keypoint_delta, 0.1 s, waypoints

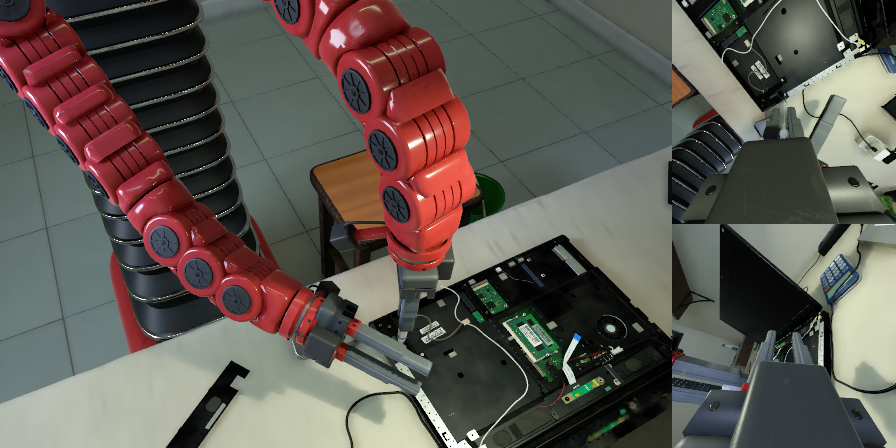R 92 652 326, 88 16 -44, -31 91 -29, 24. L 85 637 401, 0 100 0, 2 0 -100, 10. Camera 763, -1 75 66, 100 1 0

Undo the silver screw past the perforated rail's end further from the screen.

R500499500499501501499501501 L500500500491499512510499488
